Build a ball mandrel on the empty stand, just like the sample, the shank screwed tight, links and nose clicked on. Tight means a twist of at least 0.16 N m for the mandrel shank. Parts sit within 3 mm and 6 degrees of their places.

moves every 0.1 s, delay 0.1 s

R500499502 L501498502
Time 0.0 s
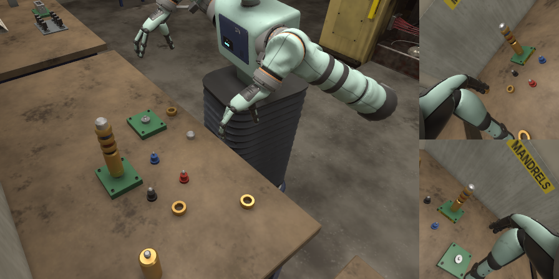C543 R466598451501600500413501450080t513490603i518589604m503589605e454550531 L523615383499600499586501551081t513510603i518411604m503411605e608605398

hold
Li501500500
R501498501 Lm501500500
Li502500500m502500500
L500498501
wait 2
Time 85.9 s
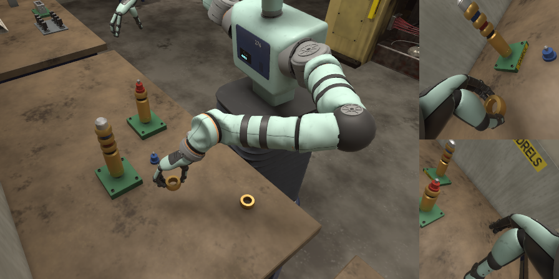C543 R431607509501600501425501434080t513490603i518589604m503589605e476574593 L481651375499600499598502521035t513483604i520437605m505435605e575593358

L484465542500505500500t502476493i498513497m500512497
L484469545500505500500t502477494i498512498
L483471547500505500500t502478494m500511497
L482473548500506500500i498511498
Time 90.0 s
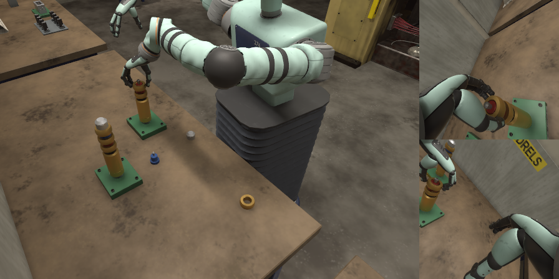C543 R431608509501600500425501434080t513490603i518589604m503589605e476574593 L448631456501600499600499497042t511487604i521433606m506432605e515580394

L501488500t501505500m500497500
L501481499t501501500m500501500
L504478492
L506480483500500501500
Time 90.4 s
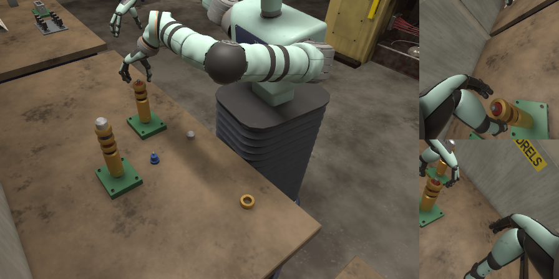C543 R431608509501600500425501434080t513490603i518589604m503589605e476574593 L448626456501600499600499498052t512493604i520429606m506428605e515578395

L510491469
L514505457500499501500
L515515454500499502500
L514521455
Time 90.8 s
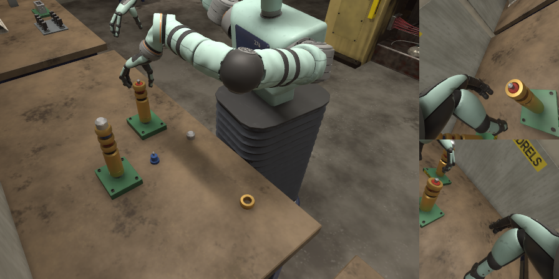C543 R431608509501600500425501434080t513490603i518589604m503589605e476574592 L451624444499600499600501499051t512493604i520429606m506429605e523577385

L513526458500500501500
L512530460500499502500
L512534463
L512537467499499501500
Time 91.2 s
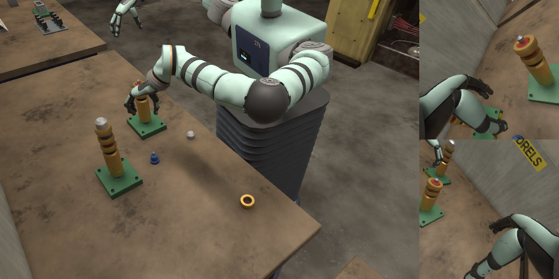C543 R431608509501600500425501434080t513490603i518589604m503589605e476574593 L457637423496600500600504499051t512493604i520429606m506429605e535587372

L509539473499500502500
L507539480500500502500
L505532488
L503522495
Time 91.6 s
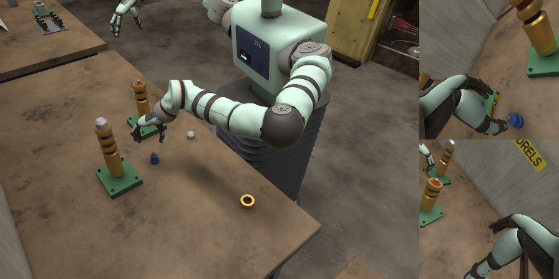C543 R431608509501600500425501434080t513490603i518589604m503589605e476574593 L461655412494600500600506500051t512493604i520429606m506429605e544598366

L502511499
hold
hold
hold
hold
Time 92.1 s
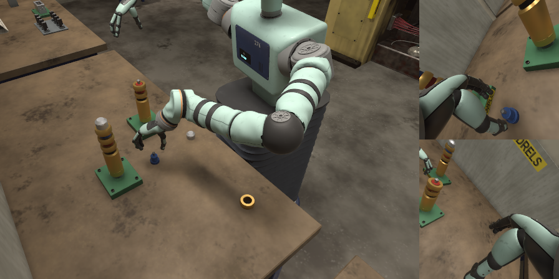C543 R431608509501600500425501434080t513490603i518589604m503589605e476574593 L461659411494600499600506500051t512493604i520429606m506429605e545602365

L501506500
L502514500
L502518500
L502518500
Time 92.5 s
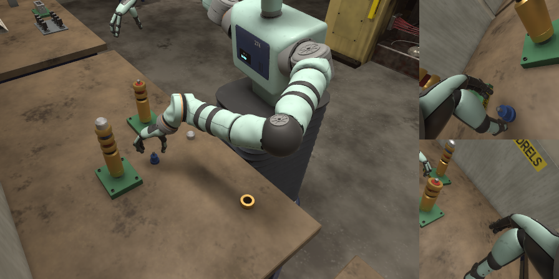C543 R431608509501600500425501434080t513490603i518589604m503589605e476574593 L461664411494600499600506500051t512493604i520429606m506429605e544605365

L501515500
L501511500
hold
L502500500
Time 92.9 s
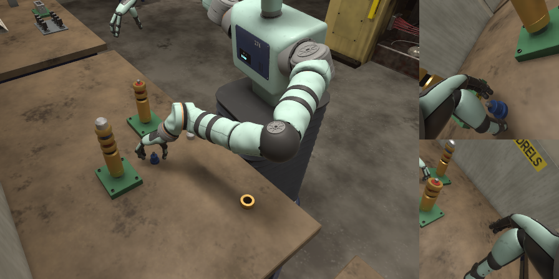C543 R431608509501600501425501434080t513490603i518589604m503589605e476574593 L461670411494600499600506500051t512493604i520429606m506429605e544609366

hold
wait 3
Lt500494500i500505500m500506500
Lt500488500i500510500m500511500
L501498501500501500500t500488500i500511500m500512500
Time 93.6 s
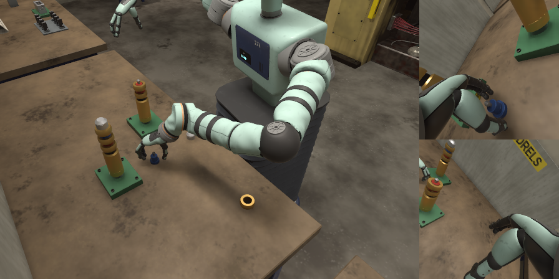C543 R431608509501600500425501434080t513490603i518589604m503589605e476574593 L461670411494600499600506500050t512492604i520430606m506430605e544610366

Lt500489500i500512500m500512500
L501499500t500490500i500513500m500512500
Lt500490500i500507500m500505500
L501498500500499500500t500494500i500507500m499506500
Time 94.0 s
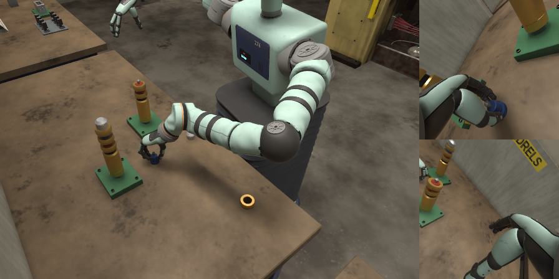C543 R431608509501600500425501434080t513490603i518589604m503589605e476574593 L461670411494600499600506499019t512478605i520446606m506446606e544610366

L501496500t501496498i500503498m499503498
L501489500t502485494i499509496m499510495
L501478502t503474489i498513494m499513493
L499464507t503473488m499513494
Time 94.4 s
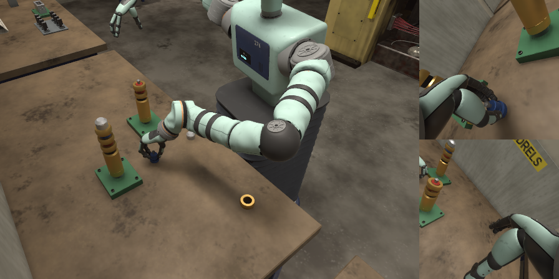C543 R431608509501600501425501434080t513490603i518589604m503589605e476574593 L461668411494600499600506500016t513477604i520449605m505448605e544609366

L497454513t503473488i497512495
L495451519500501500500t503473488i497514495m500514494e486469507
L493451524
L492453528500501500500
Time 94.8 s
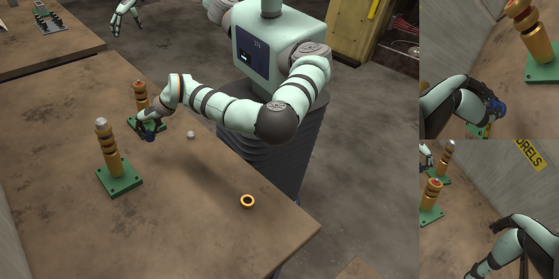C543 R431608509501600501425501434080t513490603i518589604m503589605e476575593 L459648418494600499600506499013t513474604i520449605m504448605e541597367

L492454532m500515493
L492457534500501500500t502475489i497513495m500514493
L492460536500502500500t502476490
L491462537t502477491m499513494
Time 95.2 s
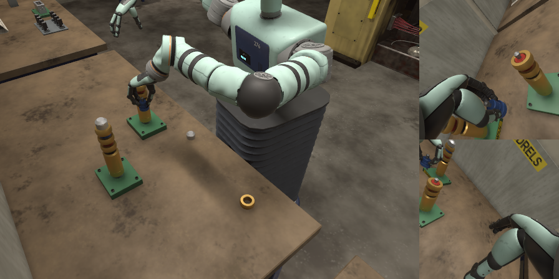C543 R431608509501600501425501434080t513490603i518589604m503589605e476575593 L454629432494600499600506498013t513475604i521450605m506448605e532585374

L490465539500501501500t502477491i497511496
L489473540t502478491m498512494
L490484539t503478492
L494498527t503479492i497510496
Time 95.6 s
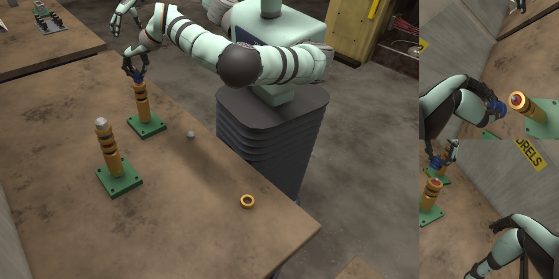C543 R431608509501600501425501434080t513490603i518589604m503589605e476575592 L449617450494600499600506496014t512475604i521450605m506448605e522575387

L498509513
L500508503501501501500t503478492i497511496
hold
L502499499t503477491
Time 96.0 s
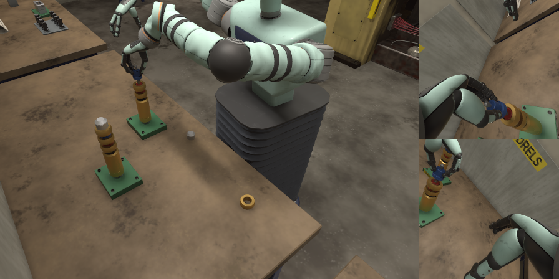C543 R431608509501600501425501434080t513490603i518589604m503589605e476575592 L447619456493600500600507496014t512475604i520450605m505448605e517576393

L502499500500500500500
hold
L501500500
L501501500
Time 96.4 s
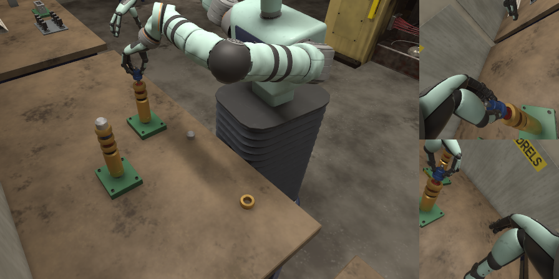C543 R431608509501600500425501434080t513490603i518589604m503589605e476575593 L447620456493600500600507496014t513475604i520450605m505448605e517576393

L501502500
L501503500
L502504500
L502504500
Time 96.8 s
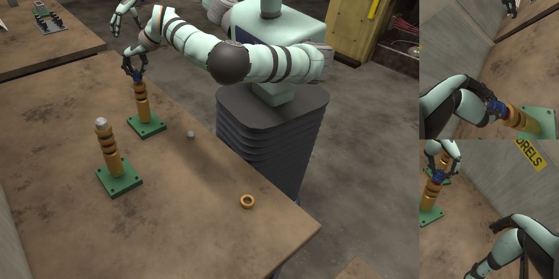C543 R431608509501600500425501434080t513490603i518589604m503589605e476575592 L447622456493600500600507496014t513475604i520450605m505448605e517577393

L502503499
L501504499t503476490i498512495m500512494
L501504499
L501503500
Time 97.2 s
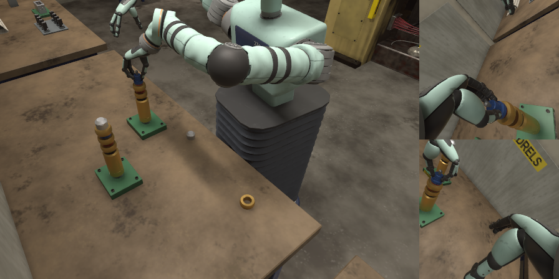C543 R431608509501600500425501434080t513490603i518589604m503589605e476575592 L447624456493600500600507496014t512475604i520450605m506448605e517578393

L501503500
L502504500t503475490
L501504500i498512495
Lt503474489m498513494
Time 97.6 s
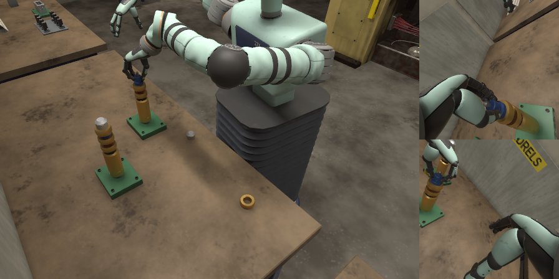C543 R431608509501600500425501434080t513490603i518589604m503589605e476575592 L447625456493600500600507496014t512475604i520450605m506448604e516579393

L501501500
L501499500
L501497499
L501496499
hold
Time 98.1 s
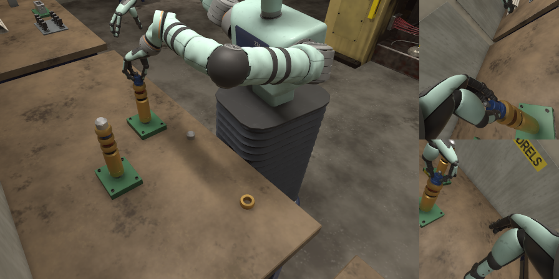C543 R431608509501600500425501434080t513490603i518589604m503589605e476575592 L447625456493600500600507496013t512475604i520450605m504448604e516579393

hold
L502498500t503477491i498511496m501512495
L502498500500499500500t501490497i499505498m501505498
L502499500t500501500i500499500m499500500
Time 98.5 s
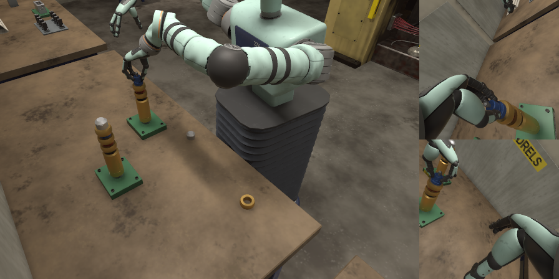C543 R431608509501600500425501434080t513490603i518589604m503589605e476575593 L447625456494600500600506496013t512475604i520450605m504448605e516579393

L501499500500499500500t500501500m499499500
Lt500501500i500498500m499498500
Lt500501500i500498500m500498500
L501499499500499500500t500503500i500495500m500495500
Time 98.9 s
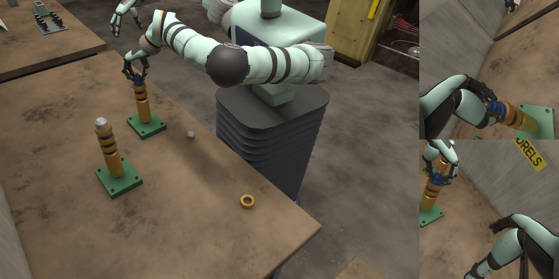C543 R431608509501600500425501434080t513490603i518589604m503589605e476575592 L447625456494600500600506497018t511478604i520448605m503446605e516579393

L501496499t501510500i500488500m501490500
L502488500t502517500i500483500m501485500
L503480499t501516500i500482500m501484500
L505474494t501510500
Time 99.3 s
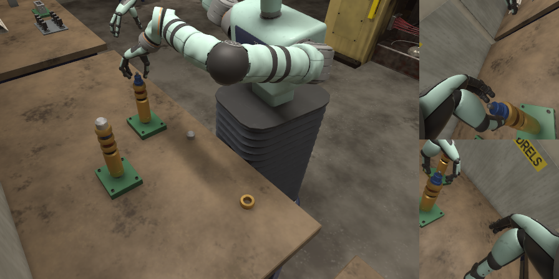C543 R431608509501600500425501434080t513490603i518589604m503589605e476575592 L447622456494600500600506498042t512489604i520435605m504435605e516577393

L508473487t500504500m501494500
L517480473
L526490460
L530499456
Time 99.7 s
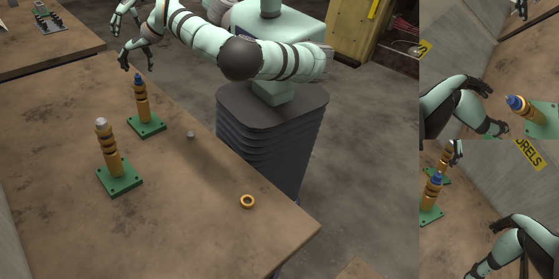C543 R431608509501600500425501434080t513490603i518589604m503589605e476575592 L452613447493600500600507498057t513496604i520426605m505426605e522572388

L531504456
L532508458
L533510460499501498500
L534511460
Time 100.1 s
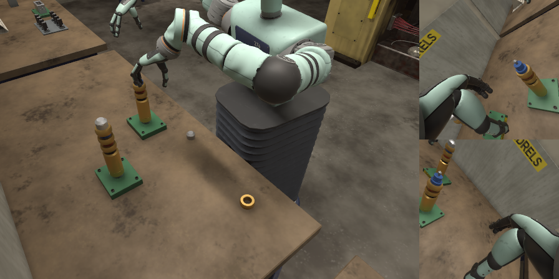C543 R431608509501600500425501434080t513490603i518589604m503589605e476575593 L466615429493600500600507498057t513496604i520426605m505426605e539575373

L535513461500501498500
L536515462
L536515462500501499500
L537516463
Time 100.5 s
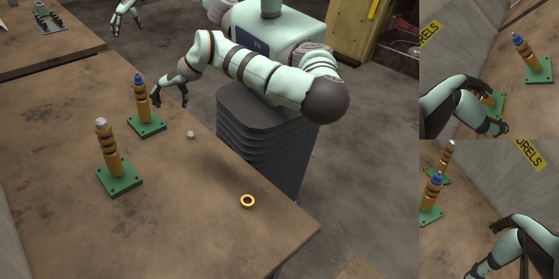C543 R431608509501600500425501434080t513490603i518589604m503589605e476575593 L481621412495600500600505496057t513496604i520426605m505426605e560580363

L537517465500501498500
L538519466
L538519467499501498500
L538520469
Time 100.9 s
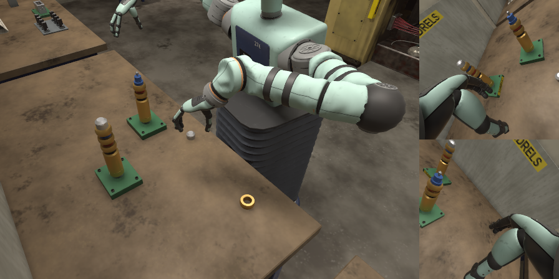C543 R431608509501600500425501434080t513490603i518589604m503589605e476575592 L497630396496600500600504495057t513496604i520426605m505426605e585582360

L537521470
L537522471500501498500
L537524472
L536526473
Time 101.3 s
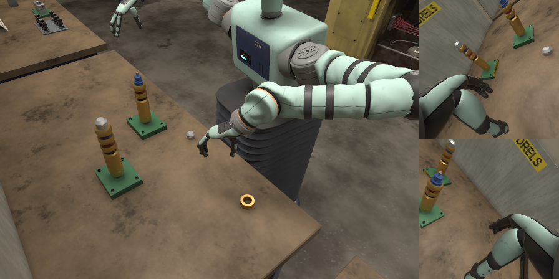C543 R431607509501600500425501434080t513490603i518589604m503589605e476575592 L514640383497600499600503493057t513496604i520426605m505426605e606579367

L536528475
L533531479500501499500
L528533484
L519528490
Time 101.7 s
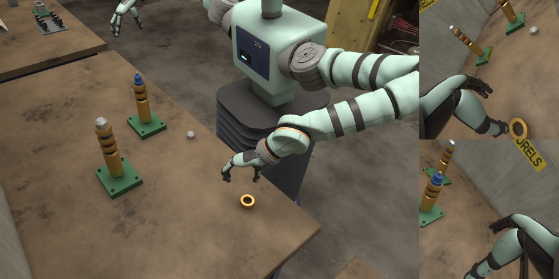C543 R431607509501600500425501434080t513490603i518589604m503589605e476575592 L529654373498600500600502492057t513496604i520426605m505426605e616575374

L510520495
L504510499
hold
hold
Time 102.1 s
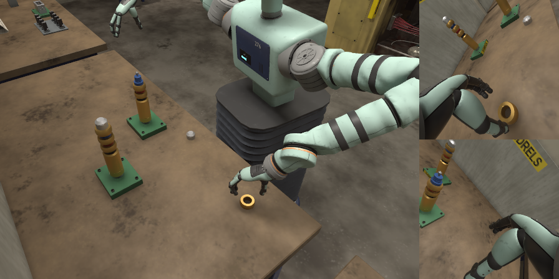C543 R431608509501600501425501434080t513490603i518589604m503589605e476575592 L532662371498600500600502492057t513496604i520426605m505426605e616576373

hold
L500506501
L500514501
L501518500
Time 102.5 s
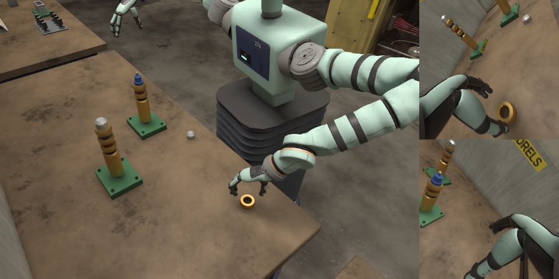C543 R431607509501600501425501434080t513490603i518589604m503589605e476575592 L532664371498600500600502492057t513496604i520426605m505426605e615576373

L501518500
L501515501
L501510500
L501504500
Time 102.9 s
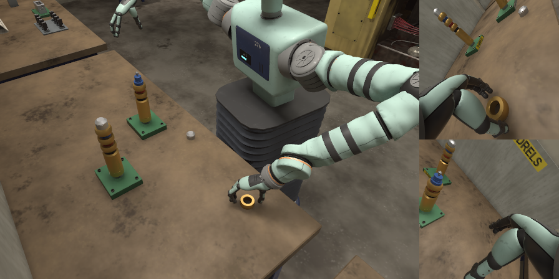C543 R431608509501600501425501434080t513490603i518589604m503589605e476575592 L532671371498600500600501492057t513496604i520426605m505426605e612580370

L501500501
hold
hold
Lt500495500i500504500m500503500
Lt500490500i500510500m500508500
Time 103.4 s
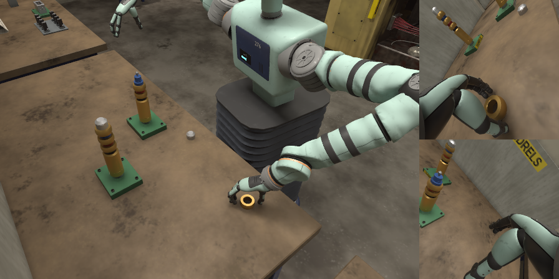C543 R431608509501600501425501434080t513490603i518589604m503589605e476575592 L532672371499600500600501492057t513496604i520426605m505426605e611581369

L501499500500501500500t500487500i500513500m500512500
Lt500488500i500511500m500512500
Lt500494499i499502500m500502499
Lt501483497i499506499m500504498
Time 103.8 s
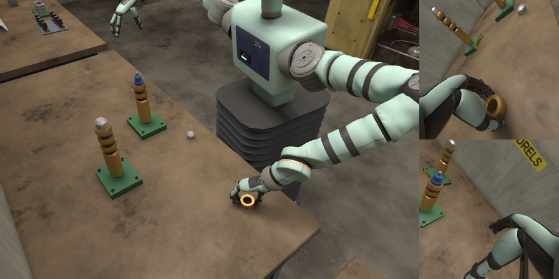C543 R431608509501600501425501434080t513490603i518589604m503589605e476575592 L532672371499600500600501491038t512487605i521436605m505436606e611581369

L500498501500499500500t503472492i498512497m500510496
L500496501t503471492i498514497m500512496
L500488501t503470490i498518496m500516495
L499479502t503471491
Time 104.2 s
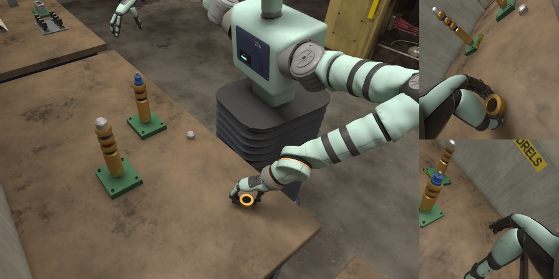C543 R431608509501600501425501434080t513490603i518589604m503589605e476575592 L532671371499600500600501492036t513484604i520435605m505435605e611581369

L493468506
L485459510t503470490m499515496
L478458514t503471490i498516496m499514496
L473461518t503472492i498515497m499513497
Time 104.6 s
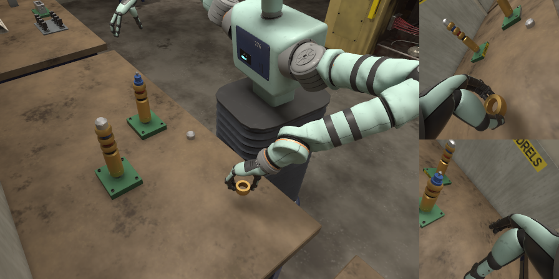C543 R431607509501600501425501434080t513490603i518589604m503589605e476575592 L527657374499600499600501492036t512484604i520436605m505437605e614577372

L469464521t503474492m500512496
L467466523t502475493i499514497m500512497
L467469525t502476493m500511497
L466471527t502477494i499513497e464508484
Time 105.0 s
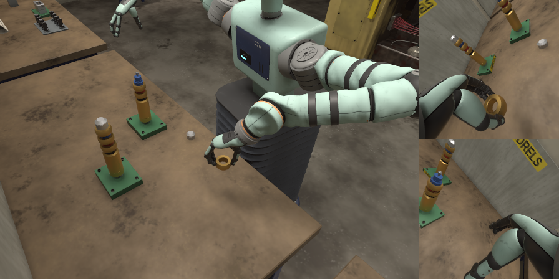C543 R431608509501600501425501434080t513490603i518589604m503589605e476575592 L513642383499600500600501492036t513484604i520436605m505437605e608579368

L466472529m500510497
L466473531t502478494
L466475532
L467476533i498512498
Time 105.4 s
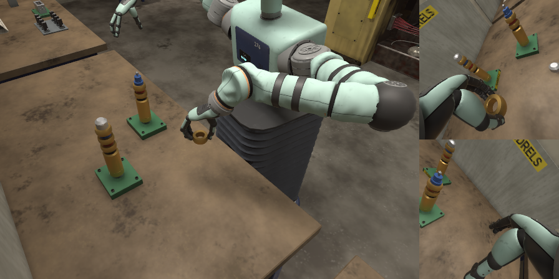C543 R431608509501600501425501434080t513490603i518589604m503589605e476575592 L498630396499600500600501492036t513485604i521436605m505436605e590582361

L467477534t502477494
L468478534t502476494i498513498m499511497
L468479535i498514497
L468480537
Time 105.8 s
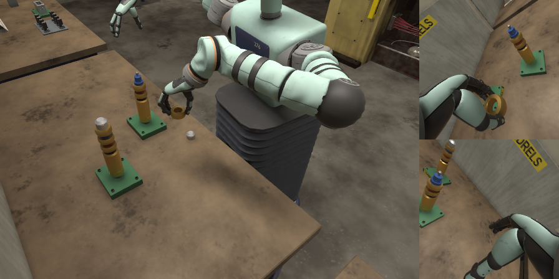C543 R431608509501600501425501434080t513490603i518589604m503589605e476575592 L482621410499600500600501492036t513484604i520436605m505436605e567580361

L469482538
L470484539500500501500i499513497
L470485539
L470486540
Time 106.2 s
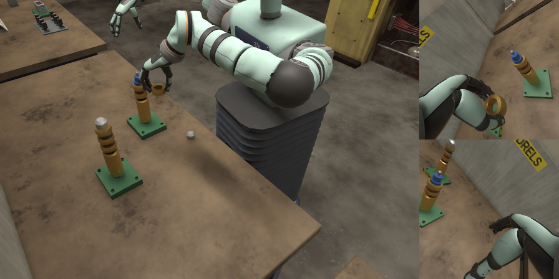C543 R431608509501600501425501434080t513490603i518589604m503589605e476575592 L468614427500600499600500492036t513485604i520437605m504437605e545575370

L471488541
L472491541
L474497541
L477502538
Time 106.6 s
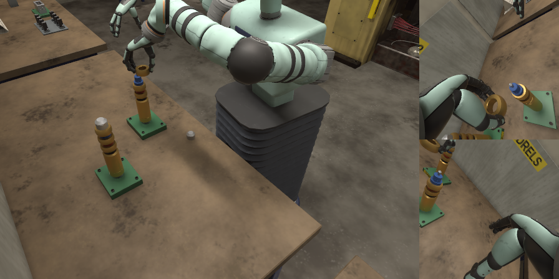C543 R431608509501600501425501434080t513490603i518589604m503589605e476575592 L454610446500600499600500492036t513485604i520437605m504437605e527571384

L486507526
L494511513
L498507504
hold
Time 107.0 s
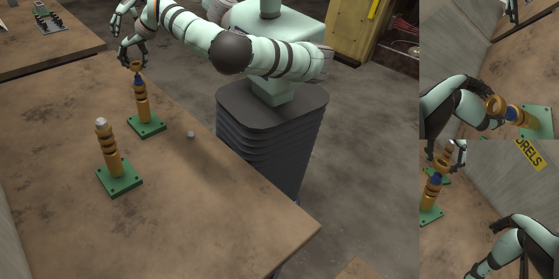C543 R431608509501600500425501434080t513490603i518589604m503589605e476575592 L448613456499600499600501492036t513485604i520437605m504437605e518572394

hold
hold
hold
hold
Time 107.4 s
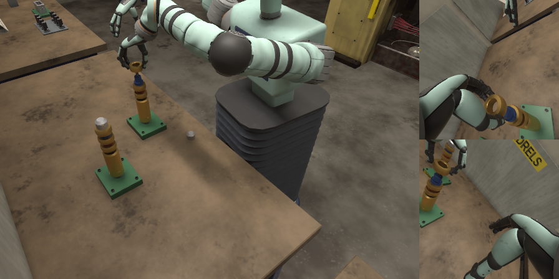C543 R431608509501600500425501434080t513490603i518589604m503589605e476575592 L448614456499600499600501492036t513485604i520437605m504437605e517572395

L502498499
L503498498
Lm501509497
hold
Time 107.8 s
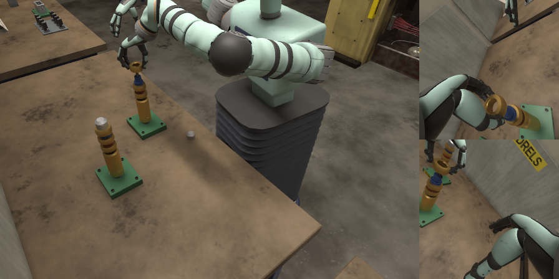C543 R431608509501600500425501434080t513490603i518589604m503589605e476575592 L448614456499600499600501492036t513485604i520437605m504437605e518572394

hold
L502499500
L501503499
L500507498
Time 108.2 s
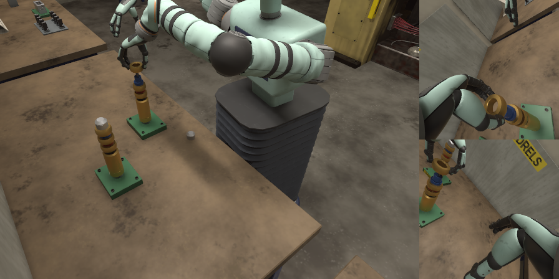C543 R431608509501600500425501434080t513490603i518589604m503589605e476575592 L448615456499600499600501492036t512485604i521437605m506437605e518572394

L501509499
L502510499
L502510499
L501510500
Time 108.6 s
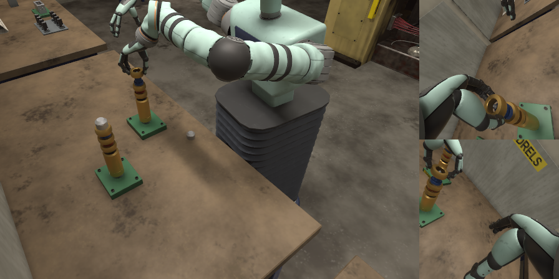C543 R431608509501600500425501434080t513490603i518589604m503589605e476575592 L448620455499600500600501492036t512485604i521437605m506437605e517575394

L501508500
L502506500
L502504500
L502502500
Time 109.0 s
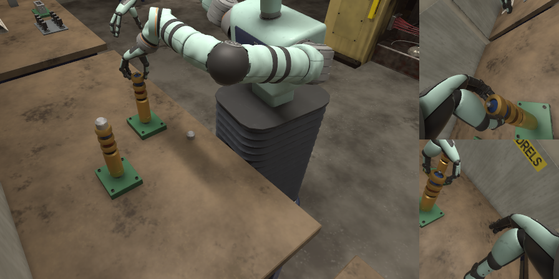C543 R431608509501600500425501434080t513490603i518589604m503589605e476575592 L447624455499600499600501492036t512485604i521437605m506437605e517577393

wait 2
Lt501488498i499506499m500505499
L501499499500499500500t500501500i500501500m500501500
Li500499500m500499500
L502498500t500501500i500498500m500498500
